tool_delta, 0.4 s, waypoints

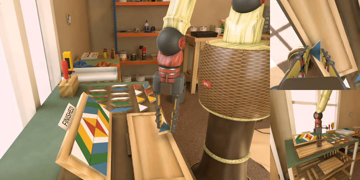R 103 364 607, 0 100 1, -95 0 32, 34. Base. Camera 445, 0 37 93, 100 1 0

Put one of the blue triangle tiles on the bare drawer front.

R613461499501501524495 B500500500
